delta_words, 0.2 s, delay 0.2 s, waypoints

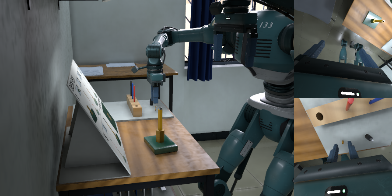R 30 378 1314, 0 100 0, -20 0 98, 30. L 229 131 842, 0 100 0, -47 0 88, 110. Base. Camera 439, 0 27 96, 100 1 0

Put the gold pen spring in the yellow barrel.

R down 3 tipaway 0 L right 0 B500500500
